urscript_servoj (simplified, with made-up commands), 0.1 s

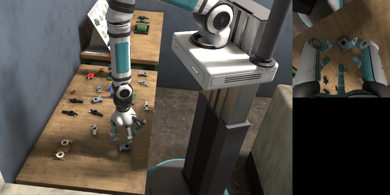R joints -4 60 122 0 0 15, 394 23 83, -5 0 -100, 98 -20 -5, 70, tips 0 -43 146, 41 -14 147, 25 35 147, -26 35 147, -41 -13 147. Torso joints 911. Base. Camera 596 873 937, -26 -76 -60, -96 28 6
servoj([-0.0635, 1.0501, 2.1362, 0.0062, 0.0065, 0.2594])
rq_move(142)
set_thumb([0.000, -0.043, 0.146])
set_index([0.041, -0.014, 0.147])
set_middle([0.025, 0.035, 0.147])
set_ring([-0.026, 0.035, 0.147])
set_little([-0.041, -0.013, 0.147])
set_torso([0.911])
set_base([0.000, 0.000, 0.0000])

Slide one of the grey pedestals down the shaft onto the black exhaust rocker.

servoj([-0.1042, 1.0536, 2.1495, 0.0635, -0.0585, 0.2255])
set_index([0.042, -0.013, 0.147])
set_middle([0.025, 0.034, 0.146])
set_ring([-0.026, 0.034, 0.147])
set_base([0.000, 0.000, 0.0001])
